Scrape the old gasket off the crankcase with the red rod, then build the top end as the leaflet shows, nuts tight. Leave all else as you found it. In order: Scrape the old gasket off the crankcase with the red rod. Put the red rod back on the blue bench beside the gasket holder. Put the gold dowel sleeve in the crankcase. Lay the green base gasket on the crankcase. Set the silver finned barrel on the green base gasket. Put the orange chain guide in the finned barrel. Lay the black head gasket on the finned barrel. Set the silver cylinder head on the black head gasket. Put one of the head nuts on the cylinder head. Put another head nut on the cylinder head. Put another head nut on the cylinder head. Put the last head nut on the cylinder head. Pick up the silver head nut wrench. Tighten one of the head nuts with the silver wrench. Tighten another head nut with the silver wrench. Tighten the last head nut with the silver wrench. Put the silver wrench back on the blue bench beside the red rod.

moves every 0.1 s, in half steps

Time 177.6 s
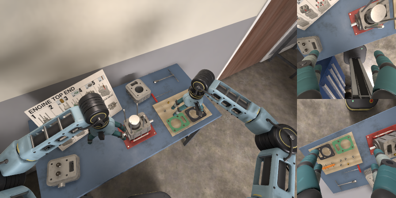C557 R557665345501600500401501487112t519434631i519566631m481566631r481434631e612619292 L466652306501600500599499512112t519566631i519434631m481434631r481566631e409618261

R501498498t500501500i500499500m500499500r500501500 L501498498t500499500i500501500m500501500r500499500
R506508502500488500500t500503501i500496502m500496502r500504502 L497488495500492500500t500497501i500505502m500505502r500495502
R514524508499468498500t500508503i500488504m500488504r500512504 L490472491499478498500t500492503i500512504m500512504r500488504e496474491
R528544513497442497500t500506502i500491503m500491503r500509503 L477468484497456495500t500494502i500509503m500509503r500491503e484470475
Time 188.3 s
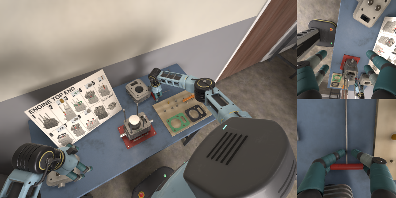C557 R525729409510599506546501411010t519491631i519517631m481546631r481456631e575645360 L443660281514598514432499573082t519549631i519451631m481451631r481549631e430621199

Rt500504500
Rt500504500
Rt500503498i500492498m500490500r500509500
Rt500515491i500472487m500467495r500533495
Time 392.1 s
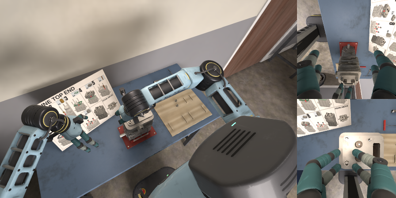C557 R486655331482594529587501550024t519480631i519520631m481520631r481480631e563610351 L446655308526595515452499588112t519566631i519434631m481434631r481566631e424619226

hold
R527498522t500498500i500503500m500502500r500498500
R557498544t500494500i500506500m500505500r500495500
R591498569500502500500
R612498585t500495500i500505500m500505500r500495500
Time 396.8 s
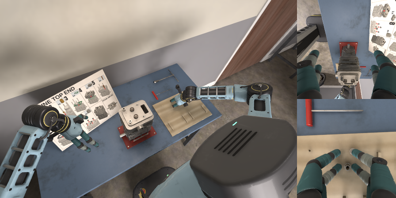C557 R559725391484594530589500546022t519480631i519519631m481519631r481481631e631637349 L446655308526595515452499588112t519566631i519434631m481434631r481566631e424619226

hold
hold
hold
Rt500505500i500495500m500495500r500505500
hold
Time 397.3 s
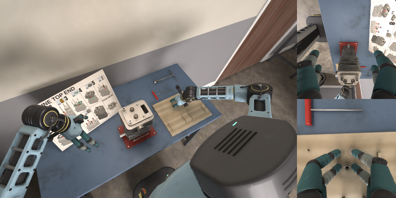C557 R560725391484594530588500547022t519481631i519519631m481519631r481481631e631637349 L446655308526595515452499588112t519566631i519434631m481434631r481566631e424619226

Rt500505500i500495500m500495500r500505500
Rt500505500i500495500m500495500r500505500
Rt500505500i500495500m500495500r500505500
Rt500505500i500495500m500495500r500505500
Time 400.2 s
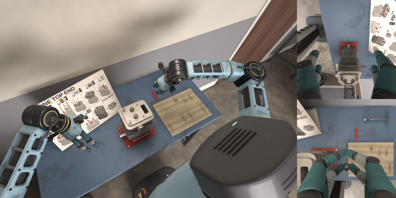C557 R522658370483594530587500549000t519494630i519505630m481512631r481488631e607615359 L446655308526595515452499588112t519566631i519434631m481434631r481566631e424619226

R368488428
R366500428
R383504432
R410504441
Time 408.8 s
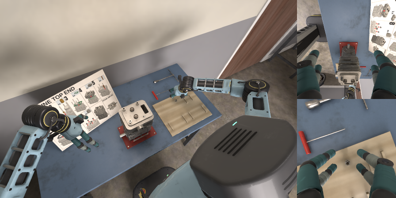C557 R559715402494594534599500516044t519470631i519530631m481530631r481470631e627635352 L446655308526595515452499588112t519566631i519434631m481434631r481566631e424619226

hold
hold
R501498498
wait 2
R505514497t500505500i500495500m500495500r500505500
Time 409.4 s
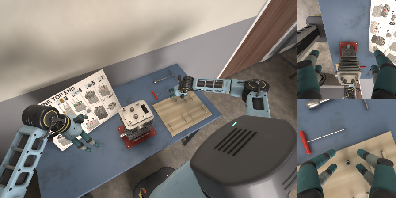C557 R559715402494594534599500516044t519470631i519530631m481530631r481470631e627635352 L446655308526595515452499588112t519566631i519434631m481434631r481566631e424619226

R507530496t500511500i500490500m500489500r500511500
R509540496t500502500i500495499m500495499r500504500
R507540496t500506499i500490498m500490498r500510498
R507536496t500501500i500499500m500499500r500501500
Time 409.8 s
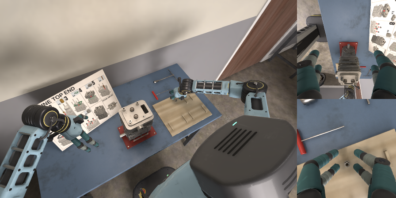C557 R560721402494594533599500516031t519475631i519523631m481523631r481477631e626637352 L446655308526595515452499588112t519566631i519434631m481434631r481566631e424619226

R503532497t500505499i500494499m500494499r500505499
R503522497t500503501i500499501m500499501r500501501
Rt500502500i500496500m500497500r500503500
Rt500501501i500500501m500500501r500500501
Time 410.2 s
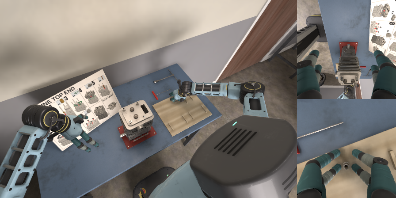C557 R560725401494594534599500516023t519480631i519519631m481519631r481480631e625638352 L446655308526595515452499588112t519566631i519434631m481434631r481566631e424619226

Rt500503499i500496499m500495499r500504499
Rt500501500i500501500m500501500r500500501
hold
R498498499t500499501
R495496503r500498500
R495496505r500498500
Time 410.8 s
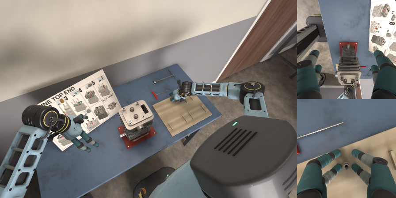C557 R560725401494594534599501516022t519481631i519519631m481519631r481482631e625639352 L446655308526595515452499588112t519566631i519434631m481434631r481566631e424619226

hold
hold
hold
Rt500506499i500496500m500496500r500505500
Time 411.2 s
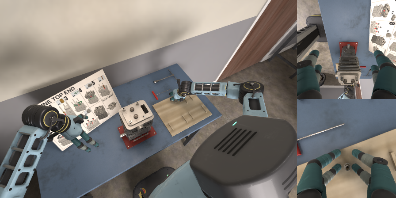C557 R560725402494594534599501516022t519481631i519519631m481520631r481480631e624639352 L446655308526595515452499588112t519566631i519434631m481434631r481566631e424619226

hold
Rt500506500
Rt500505500i500496500m500496500r500505500
Rt500504500i500496500m500496500r500505500
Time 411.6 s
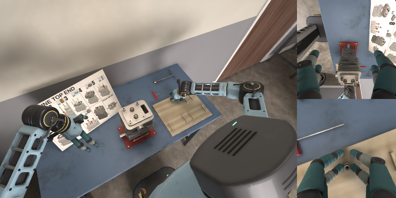C557 R560725402494594534599500516010t519488631i519514631m481515631r481486631e624639352 L446655308526595515452499588112t519566631i519434631m481434631r481566631e424619226

Rt500505500m500496500r500505500
Rt500505500i500496500m500496500r500505500
Rt500505500i500496500m500501500r500500499
Rt500504500r500500499
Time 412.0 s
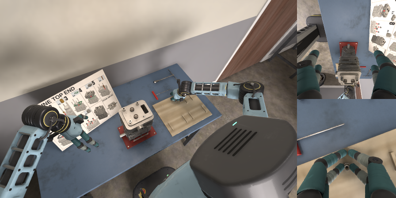C557 R560725402494594534599501516000t519494631i519510631m481515631r481487632e624639352 L446655308526595515452499588112t519566631i519434631m481434631r481566631e424619226

Rt500503500i500496500
R501500498i500496500
Ri500496500
Ri500497500
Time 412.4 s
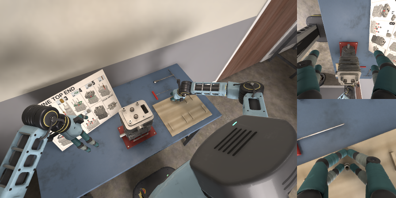C557 R560725402494594534599500516000t519495632i519508631m481515631r481487631e624639352 L446655308526595515452499588112t519566631i519434631m481434631r481566631e424619226

Rt500504498i500495497m500494498r500505498
Rt500508496i500490495m500489496r500510496
Rt500509495i500488493m500487495r500513495
Rt500509496i500488494m500488495
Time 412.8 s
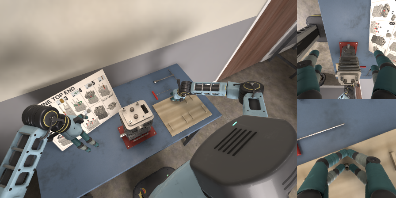C557 R560725402494594534599500516000t519496630i519507630m481513630r481489630e624639352 L446655308526595515452499588112t519566631i519434631m481434631r481566631e424619226

R502484499
R502458499
R497422495e517470498
R489388487500498500500e521458497
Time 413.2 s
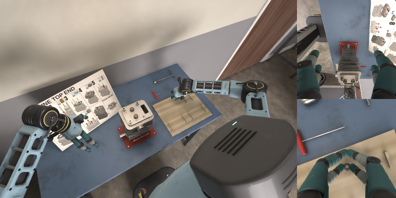C557 R559717402494594534599501516000t519496631i519507630m481513630r481489630e626636352 L446655308526595515452499588112t519566631i519434631m481434631r481566631e424619226

R473366470500492500500e519450499
R453360449500486500500e508456502
R440364431500480500500
R432370420500478500500
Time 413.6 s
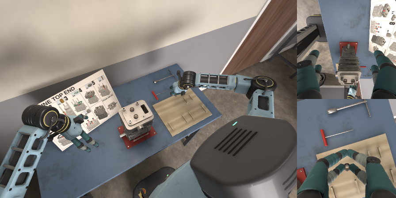C557 R552695394491594534597501524000t519496631i519507630m481513630r481489630e629629352 L446655308526595515452499588112t519566631i519434631m481434631r481566631e424619226

R431374414498476499500
R430376412498476499500
R428374411499476498500
R428374413499476498500
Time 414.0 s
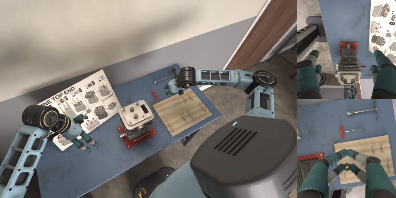C557 R540674380487594533593501536000t519496631i519507630m481513630r481489630e625624354 L446655308526595515452499588112t519566631i519434631m481434631r481566631e424619226

R423380408498476499500e431452526
R417392400498478499500e421446525
R407418389498482499500e398454525
R397450380500486500500e377464522
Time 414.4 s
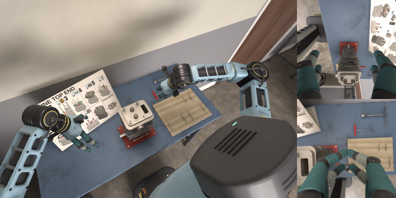C557 R526658363483594531588500547000t519496631i519507630m481513630r481489630e613616358 L446655308526595515452499588112t519566631i519434631m481434631r481566631e424619226

R390480374e360474515
R391498372
R400506383
R417506400
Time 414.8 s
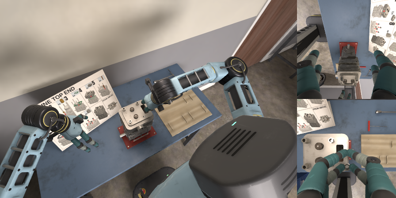C557 R508657343483594531587500549000t519496631i519507630m481513630r481489630e589612360 L446655308526595515452499588112t519566631i519434631m481434631r481566631e424619226

R441502427
R467500458
hold
hold
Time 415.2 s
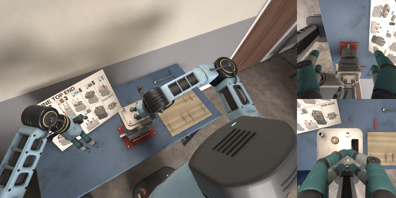C557 R502657336483594530587500549000t519496631i519507630m481513630r481489630e578611357 L446655308526595515452499588112t519566631i519434631m481434631r481566631e424619226

hold
hold
hold
hold
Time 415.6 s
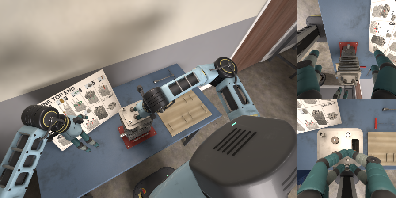C557 R502657336483594530587500549000t519496631i519507630m481513630r481489630e578611357 L446655308526595515452499588112t519566631i519434631m481434631r481566631e424619226

hold
R504500499
hold
R504500499
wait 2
R500502508
R497506518
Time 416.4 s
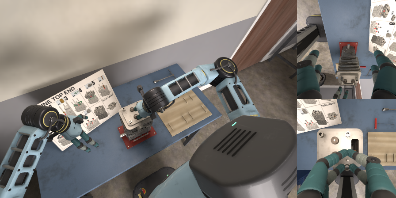C557 R502658337483594530587500549000t519496631i519507630m481513630r481489630e578611358 L446655308526595515452499588112t519566631i519434631m481434631r481566631e424619226

R497512520
R498514514
R500510508
hold
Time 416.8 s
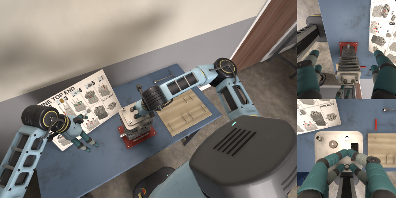C557 R501660340483594530587500549000t519496631i519507630m481513630r481489630e579612358 L446655308526595515452499588112t519566631i519434631m481434631r481566631e424619226

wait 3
R504500499
hold
R504504499
R504506501
R504508501
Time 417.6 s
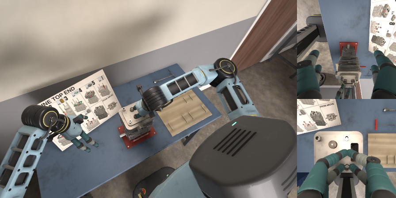C557 R501660340482594530587500549000t519496631i519507630m481513630r481489630e579613358 L446655308526595515452499588112t519566631i519434631m481434631r481566631e424619226

R504508501
R504508501
R504506499
R504506499
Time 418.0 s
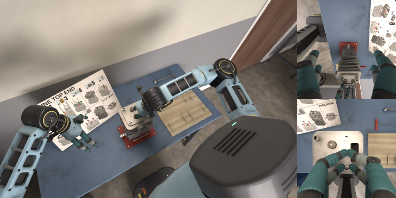C557 R501662340482594530587501549000t519496631i519507630m481513630r481489630e579613358 L446655308526595515452499588112t519566631i519434631m481434631r481566631e424619226

hold
hold
R504498501
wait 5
Rt500507496i500489495r500512495
Rt500501498i500495497m500494498r500506497
Rt500491500i500506500m500502500r500498499
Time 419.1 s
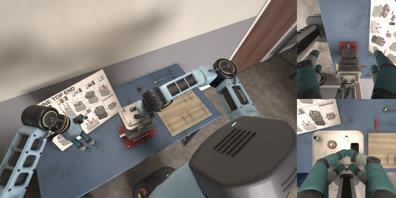C557 R501662340483594530587501549000t519496630i519507630m481513630r481488631e579614358 L446655308527595515452499588112t519566631i519434631m481434631r481566631e424619226

Rt500485500i500512500m500507501r500492500
Rt500486501i500512501m500508501r500492500
Rr500493501
R502500499r500497501
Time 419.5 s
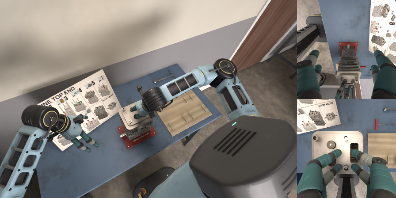C557 R502662340483594530587500549021t519481631i519518631m481519631r481481631e579614358 L446655308526595515452499588112t519566631i519434631m481434631r481566631e424619226

Rm500501500
R502496499
R504480501
R504464501
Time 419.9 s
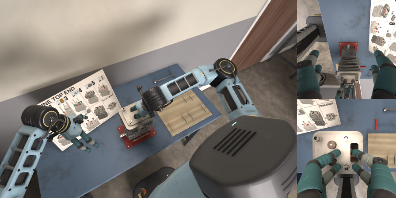C557 R502661340482594530587501549023t519480631i519519631m481520631r481479632e579613358 L446655308526595515452499588112t519566631i519434631m481434631r481566631e424619226

R506456502
R504460499
R504474499
hold
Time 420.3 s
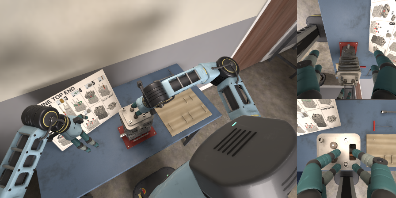C557 R502655340482594530587501549023t519480631i519519631m481520631r481479632e580611358 L446655308526595515452499588112t519566631i519434631m481434631r481566631e424619226

hold
hold
R507498504500504500500t500499500i500502500m500501500
R527498522496520501500t500495500i500506500m500505500r500495500
R552498545493540504500t500494500i500506500m500506500
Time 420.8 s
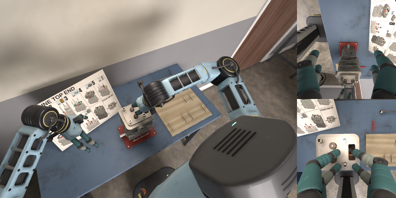C557 R503655341483594530589501546026t519479631i519521631m481521631r481479632e581610358 L446655308527595515452499588112t519566631i519434631m481434631r481566631e424619226

R581500569488562507500t500488500i500512500m500512500r500488500
R603500589485578509500t500495500i500505500m500505500r500495499
R615504598483588508500t500487500i500514500m500514500r500486499
R618512601483590508500t500496500i500505500m500505500r500495500
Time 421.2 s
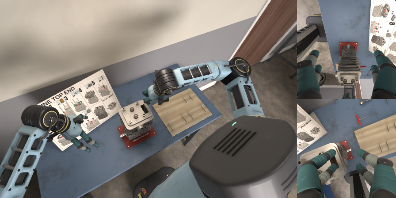C557 R517655355490596528599508509045t519469631i519530631m481530631r481470631e596613360 L446655308527595515452499588112t519566631i519434631m481434631r481566631e424619226

R616530603483590508500t500488500i500513500m500513500r500487500
R614550602486586507500
R608572594486582507500
R602586584488576505500
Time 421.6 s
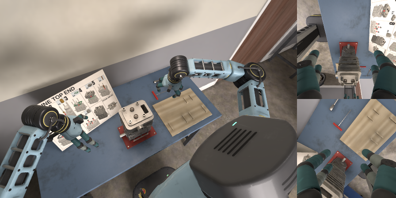C557 R536662372498598521591511459067t519458631i519541631m481541631r481458631e613618358 L446655308527595515452499588112t519566631i519434631m481434631r481566631e424619226

R598598577488572505500
R594606574488570505500
R590612573488568505500e551528478
R587614570490568506500e536528482
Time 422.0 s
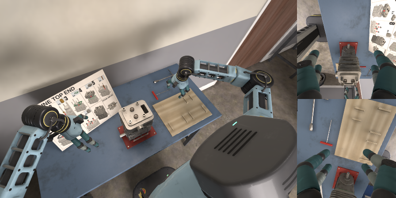C557 R549676383501599514570509429069t519457631i519543631m481543631r481457631e623625355 L446655308526595515452499588112t519566631i519434631m481434631r481566631e424619226

R587610570490568506500
R588608568490568508500
R588606568490566508500
R586606566490564506500
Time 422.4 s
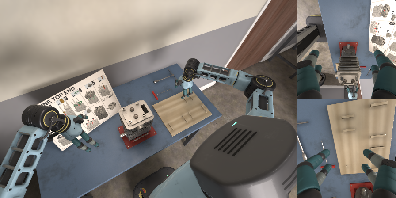C557 R565697396502600505533505406069t519457631i519543631m481543631r481457631e628629352 L446655308526595515452499588112t519566631i519434631m481434631r481566631e424619226

R574590557493556504500
R558570546495544505500
R536540528497528503500
hold
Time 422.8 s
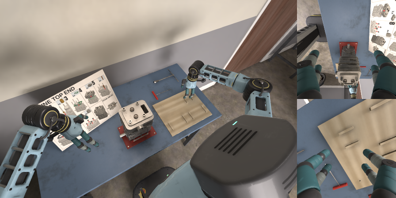C557 R576710405500600500506500400069t519457631i519543631m481543631r481457631e628633352 L446655308526595515452499588112t519566631i519434631m481434631r481566631e424619226

hold
hold
R501500498
hold
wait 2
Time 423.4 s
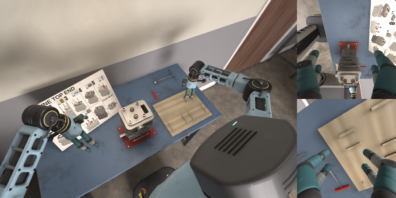C557 R576711405500600500504500400069t519457631i519543631m481543631r481457631e628634352 L446655308526595515452499588112t519566631i519434631m481434631r481566631e424619226

R499498498
hold
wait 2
B500499501
B501494506
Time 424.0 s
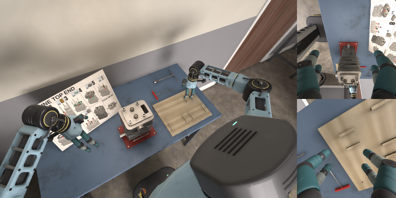C557 R576711405500600500504500400069t519457631i519543631m481543631r481457631e627634352 L446655308526595515452499588112t519566631i519434631m481434631r481566631e424619226

B502484517
B504471530
B506460541
R507504504 B508451549
